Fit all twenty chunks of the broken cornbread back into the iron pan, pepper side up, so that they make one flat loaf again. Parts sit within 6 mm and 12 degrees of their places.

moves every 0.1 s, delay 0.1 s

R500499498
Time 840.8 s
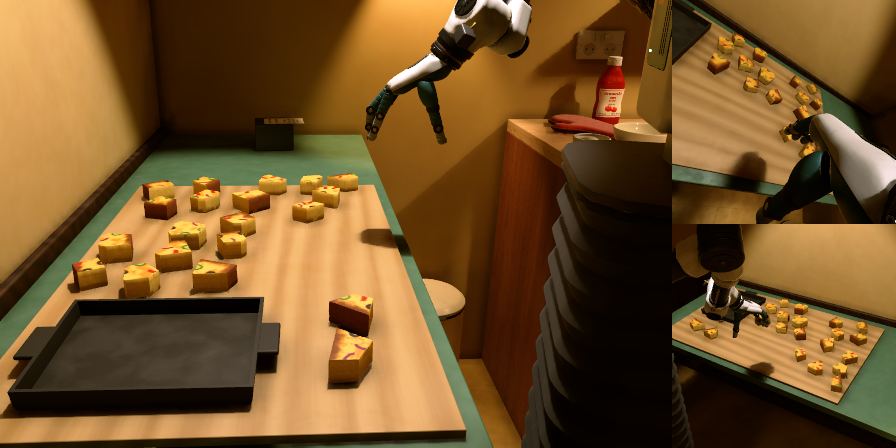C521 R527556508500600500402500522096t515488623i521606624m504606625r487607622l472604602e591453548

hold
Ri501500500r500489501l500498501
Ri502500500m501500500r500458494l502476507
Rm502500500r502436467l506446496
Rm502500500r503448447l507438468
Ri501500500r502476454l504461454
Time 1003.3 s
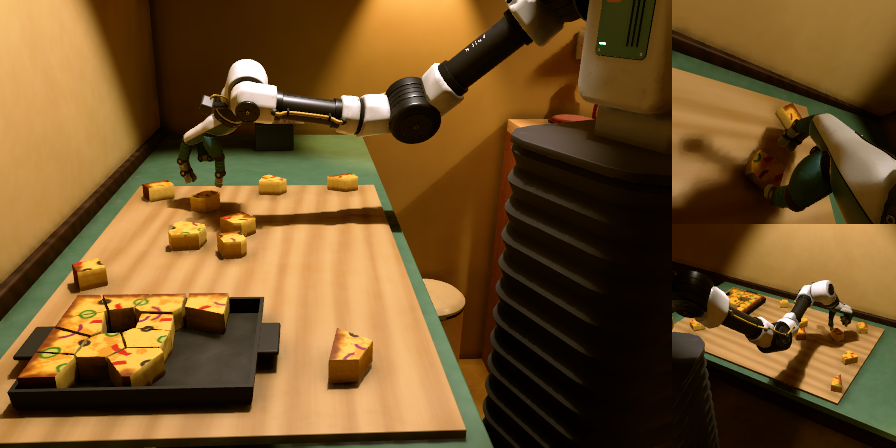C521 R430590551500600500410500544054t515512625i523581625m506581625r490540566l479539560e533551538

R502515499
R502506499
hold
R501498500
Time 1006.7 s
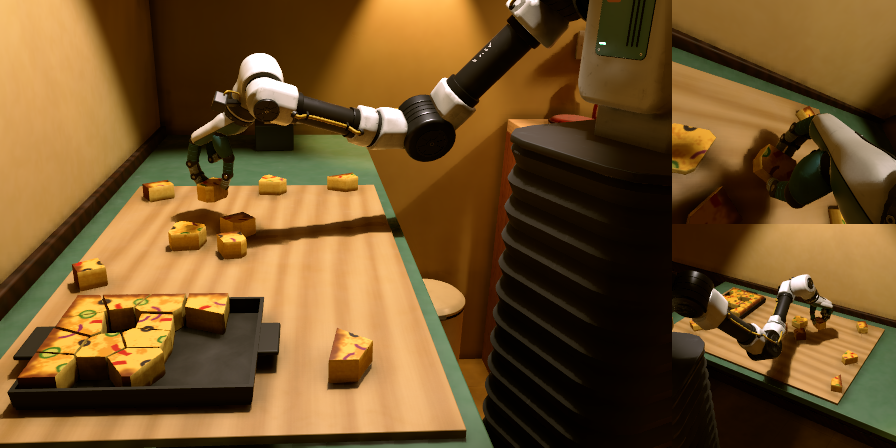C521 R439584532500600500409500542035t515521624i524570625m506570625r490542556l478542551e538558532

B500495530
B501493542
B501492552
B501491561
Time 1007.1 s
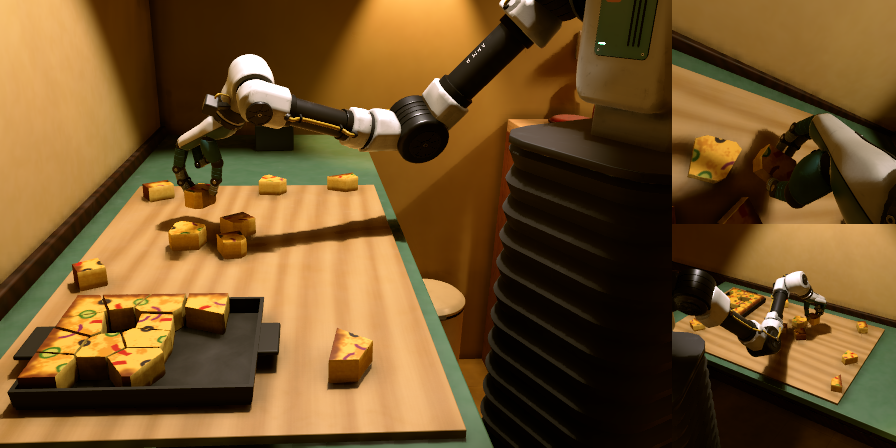C521 R433584516500600500405500532035t515521624i524570625m506570625r490543556l478542551e530558526

B501490567
B501488572
B501488576
B501488578
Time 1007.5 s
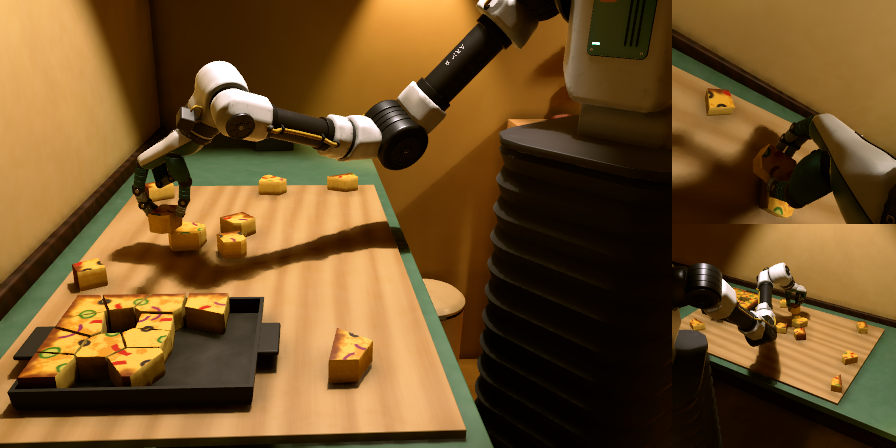C521 R425584483500600500401500512035t515521624i524570625m506570625r490543556l478542551e519558511

B501488576
B501488573
B501489568
B501491560
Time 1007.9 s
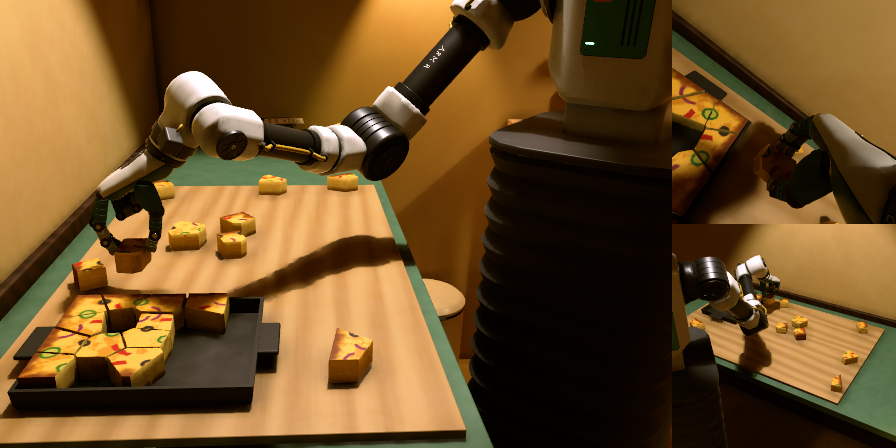C521 R425584450500600500400500492035t515521624i524570625m506570625r490543556l478542551e512558499

B501492551
B501494541
B500495530
B500497517
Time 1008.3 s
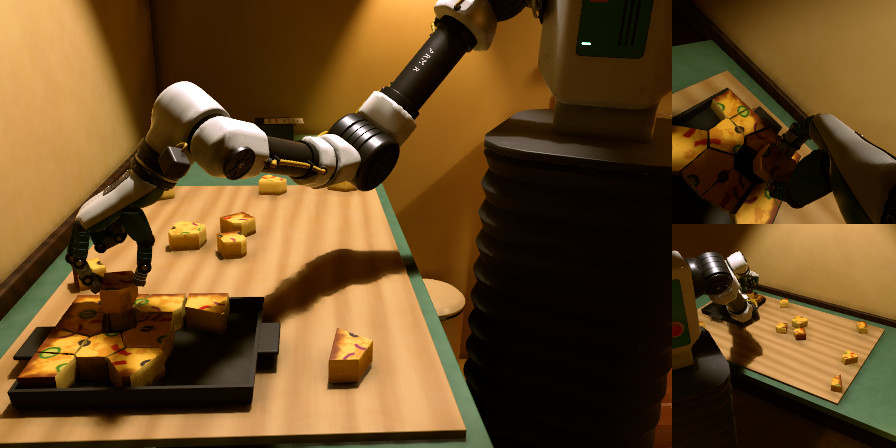C521 R430584422500600500403500475035t515521624i524570625m506570625r490543556l478542551e507558484

hold
hold
hold
hold
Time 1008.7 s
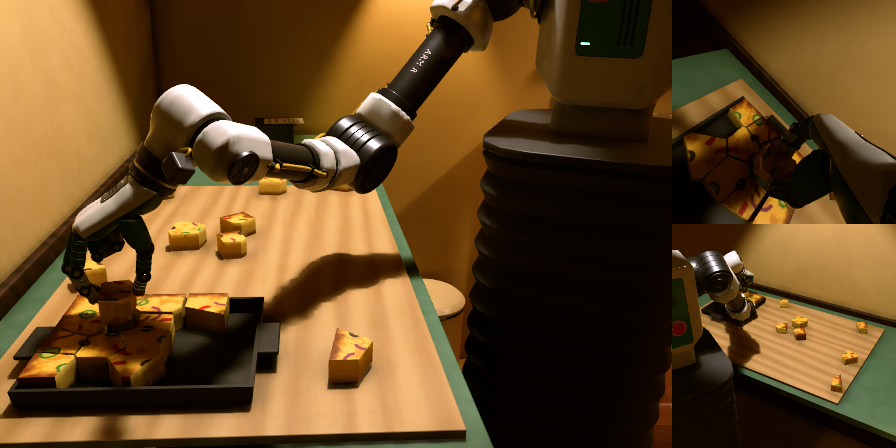C521 R430584419500600500404500473035t515521624i524570625m506570625r490543556l478542551e507558483

hold
R501499501
R500500503
R500501504499501500500
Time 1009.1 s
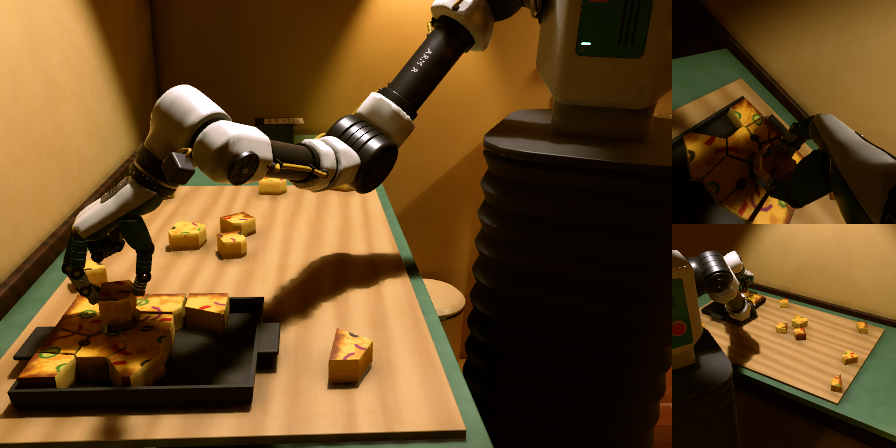C521 R430585419500600500404500473035t515521624i524570625m506570625r490543556l478542551e507558484

R500502504
R501503503500501500500
R501504502
R502504500
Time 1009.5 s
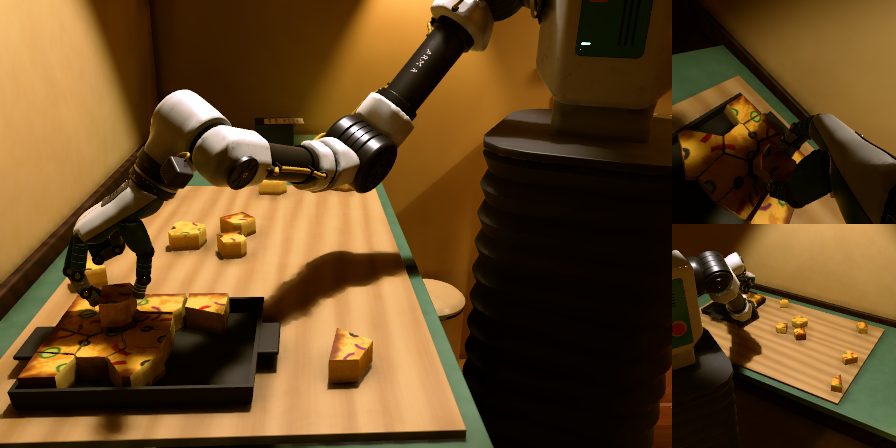C521 R430586421500600499403500475035t515521624i524570625m506570625r490543556l478542551e506558485

R502504500
R502503500
R501503501t499509498i499496499m501496499r500501500
R501504501
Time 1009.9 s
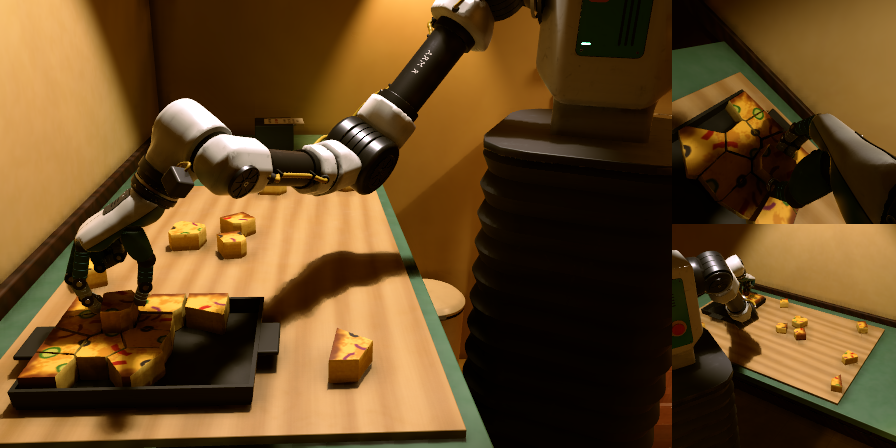C521 R430589421500600499403500475035t515521624i524570625m506570625r490543556l478542551e507559485

R501504500
R502504500
R502503500
R501501501
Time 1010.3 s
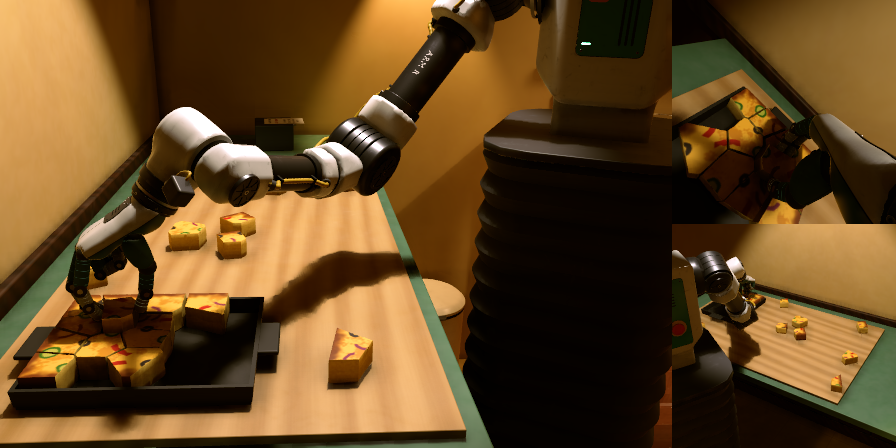C521 R430592420500600499403500475035t514521624i523570625m507571625r490543556l478542551e508559485

R501499501t502509499
hold
hold
R501498500
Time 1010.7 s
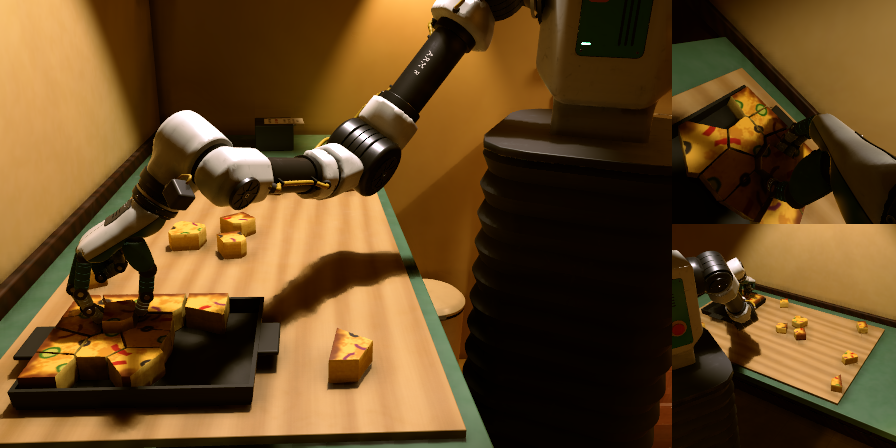C521 R430592421500600499403500475035t515521624i523570625m507571625r490543556l478542551e508559485

hold
Rt500506499i500497500m500497499
Rt500502500i500499500m500499500
Rt500499500i500501500m500501500
Rt500497500i500503500m500503500
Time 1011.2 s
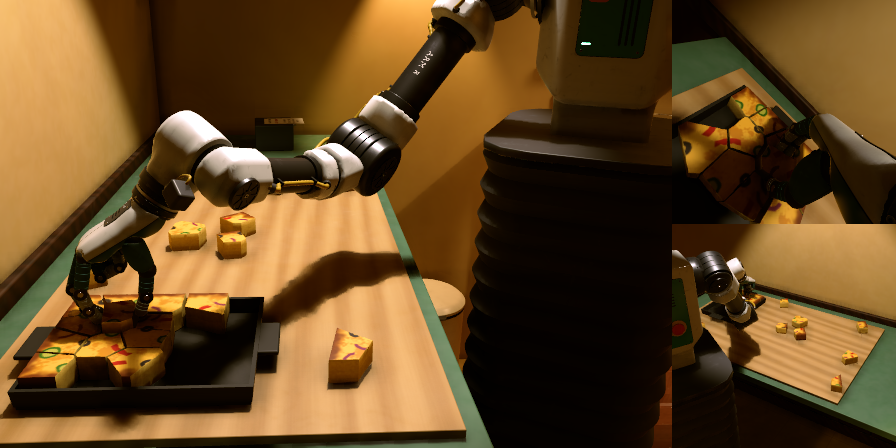C521 R430592420500600499403500475036t515520625i524571625m507571626r490543556l478542551e508559485

Rt500495500i500506500m500507500
Rt500495500i500506500m500507500r500500503l500499501
Rt500497500m499504500r500498506l501498505
Rr500496506l500498504
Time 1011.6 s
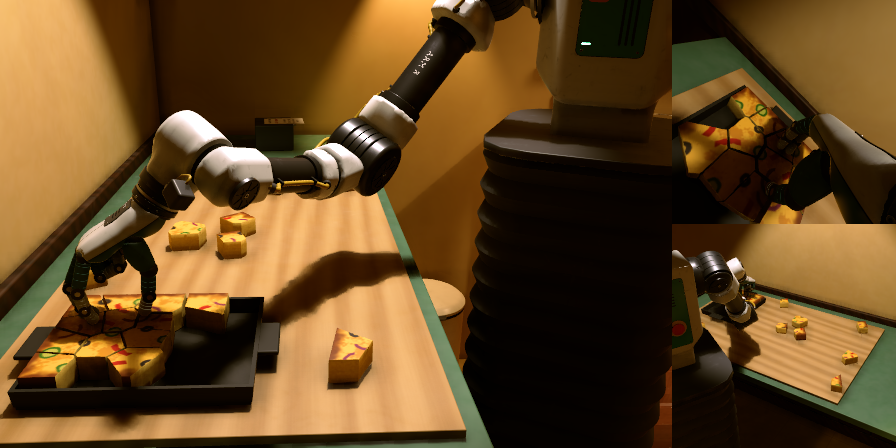C521 R430592420500600499403500475048t515515625i524577625m507578626r490543558l478541552e508559485

R501496501t500501500r500498505l501499506
R501486503500501500500r500501503
R498478506500504500500r500501503l501499504
R492479516501512500500r500500502l500500502
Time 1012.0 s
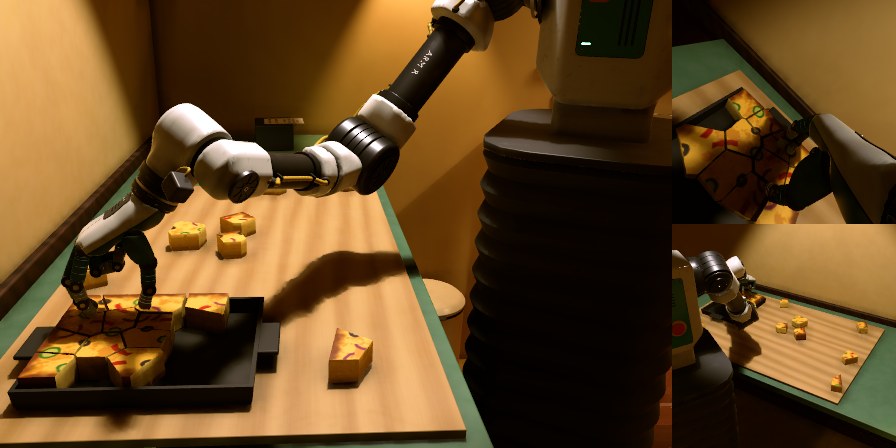C521 R429588422500600499403500477048t515515625i524578625m506578626r490541564l479539558e507558486

R487486526501520500500
R482493534500525500500r500499501l500500501
R479497538500528500500
R478497541500530500500
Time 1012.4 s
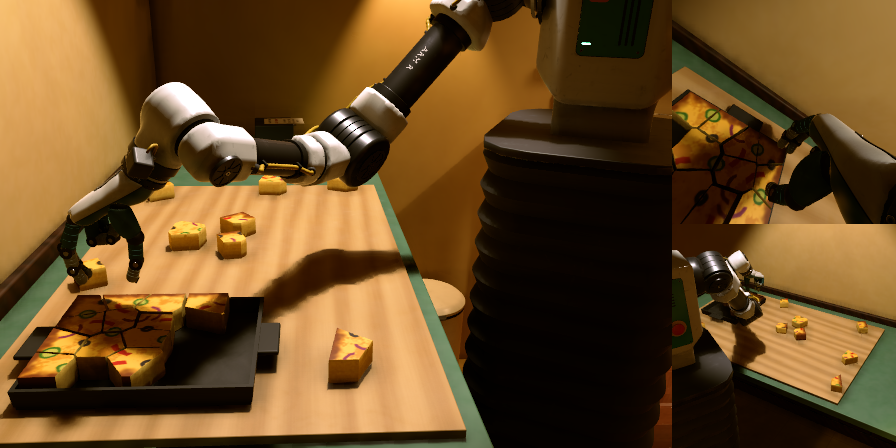C521 R421585435500600499401500512047t515516625i524578625m506578626r490540566l479539560e502555488

R479498540500530500500
R479498540501529500500
R478497540501530500500
R479498538501529500500
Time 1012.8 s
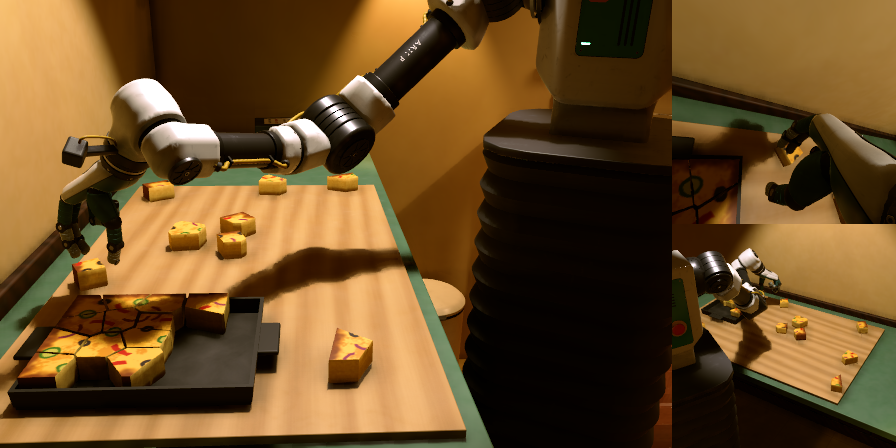C521 R412585452500600499415501553047t515516625i524578625m506578626r490540566l479539560e497549488

R481498536500527501500
R487498527500520501500
R492497518501513500500
R498498508501506500500
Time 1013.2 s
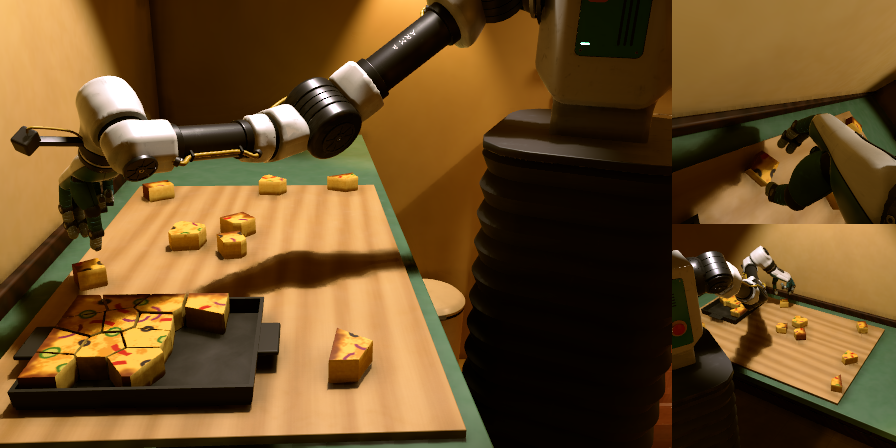C521 R405585463500600499434500575047t515516625i524578625m506578626r490540566l479539560e493544486

hold
R502498501
hold
hold
Rt500499500i500501500m500501500
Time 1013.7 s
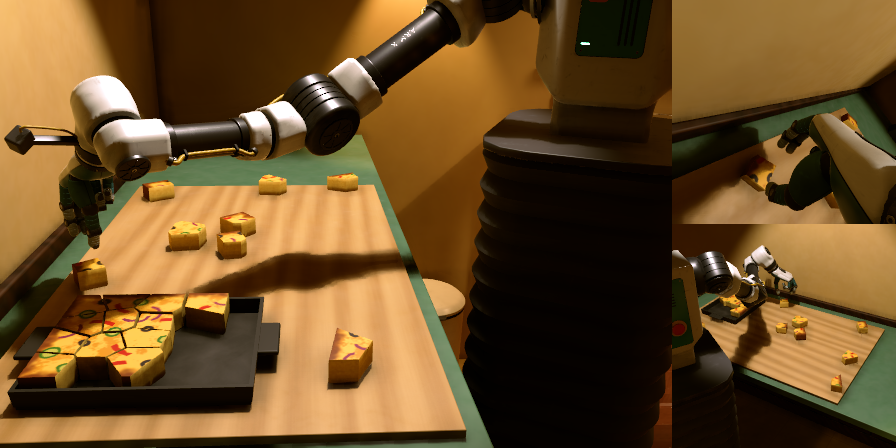C521 R404585464500600500437500577047t515516625i524578625m506578626r490540566l479539560e492543484

R501500499t500496500i500504500m500504500
R501503498500499500500
R501510498
R501516500t500499500
R501520500
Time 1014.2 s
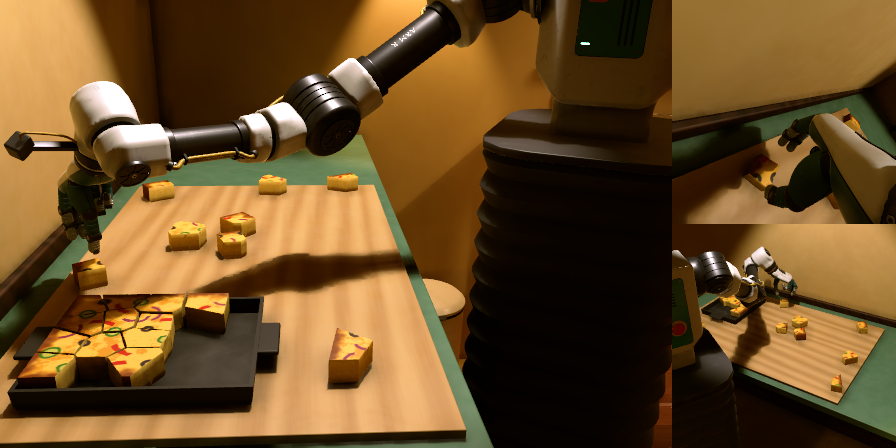C521 R404588463500600500436500577055t515512625i524581625m506582626r490540566l479539560e493543482

R502519500
R503515500
R502509501
hold
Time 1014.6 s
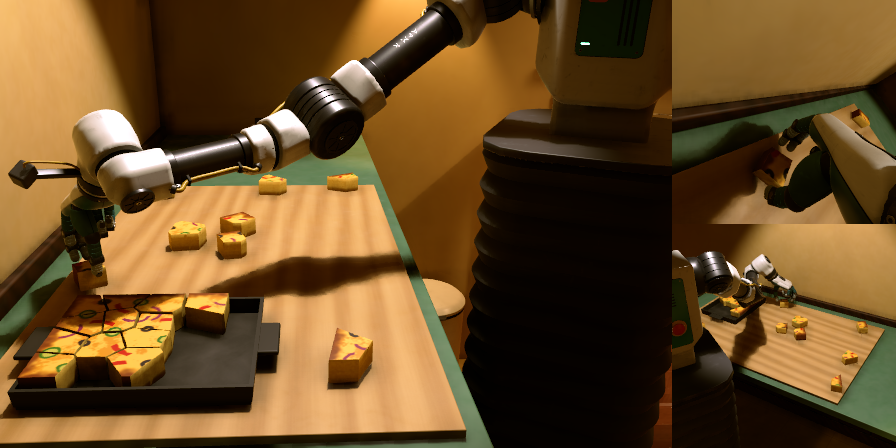C521 R404596463500600500436500577055t515512625i524581625m506582626r490540566l479539560e494543480

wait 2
R502498501
hold
R503498501
hold
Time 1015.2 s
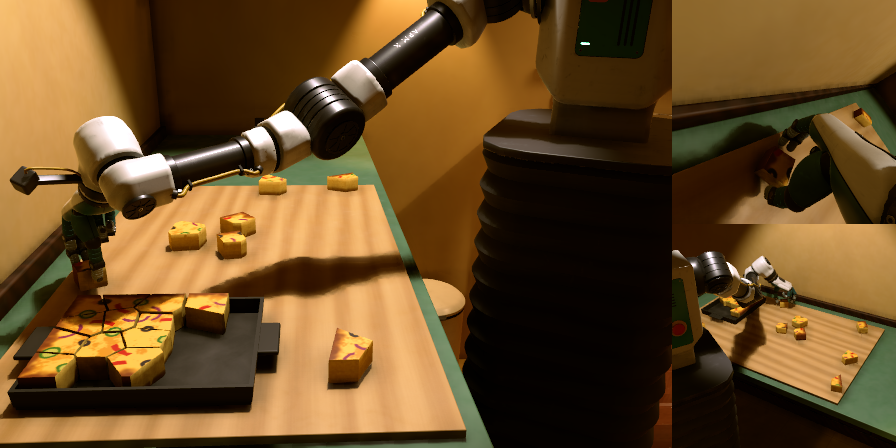C521 R404597463500600500436500577055t515512625i524581625m506582626r490540566l479539560e494543480

hold
hold
Rt500505500i500495500m500495500
hold
Rt500505500i500495500m500495500
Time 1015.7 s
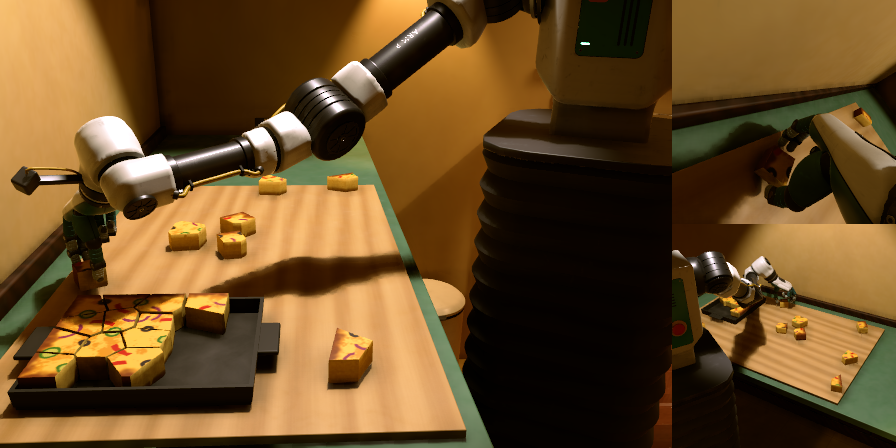C521 R404597463500600500436500577051t515514625i524579625m506580626r490540566l479539560e494544480

Rt500504500i500495500m500495500
Rt500504500i500495500m500495500
Rt500504500i500495500m500495500
Rt500504500i500495500m500495500
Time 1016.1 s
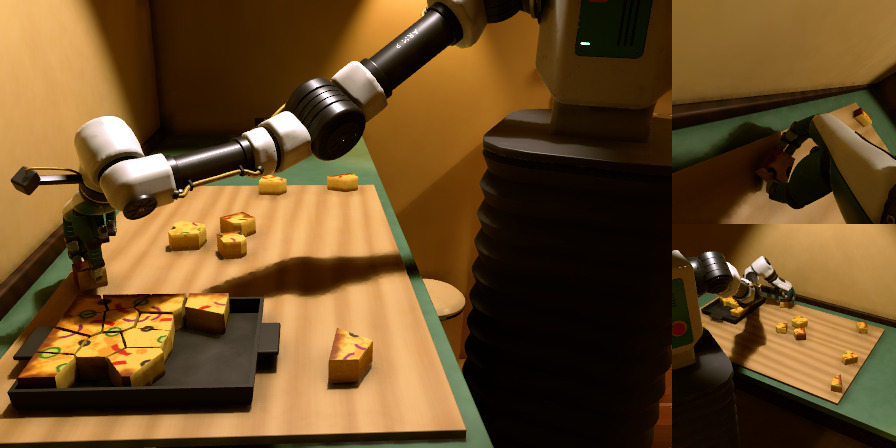C521 R404597463500600500436500577040t515519625i524573625m506573626r490540566l479539560e494544480

Rt500499500i500501500m500494500
Rt500504499i500499500m500498499l500500499
Rt501509498i500497499m500498498r500501498l500500498
Rt501511498m500498498r500500497l501500497
Ri499495500m500496499
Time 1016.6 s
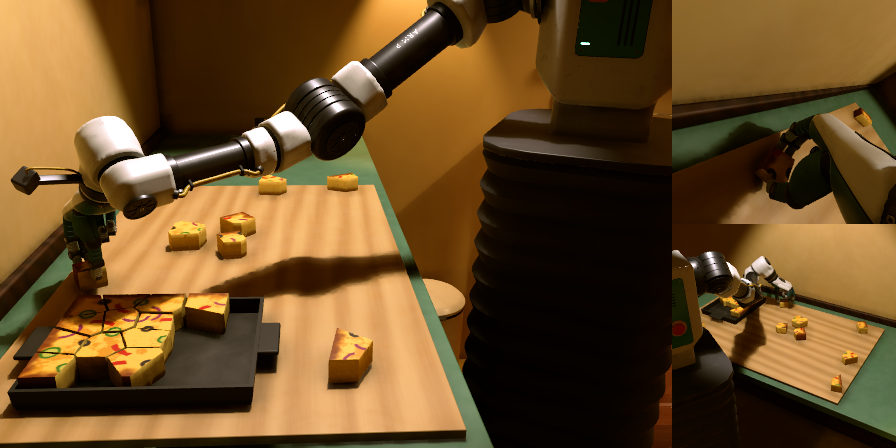C521 R404597463500600500436500577037t515519624i524572625m506572625r490540565l478539559e494544480

R502492501i499495499m500495499r500500497l501501497
R502483501r500500497
R503474500500499500500l500500498
R505467498500496500500t500509499r500500497l500500498
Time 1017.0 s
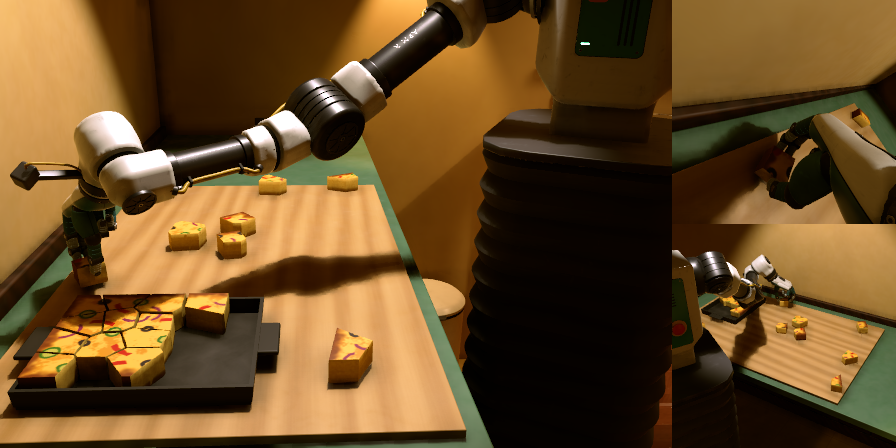C521 R404594463500600500436500577036t515520624i523572625m506572625r490540562l479540556e493544481

R511471492499489500500
R519483485500479500500r500501497l500501498
R526494480500472500500
R529497477500468500500
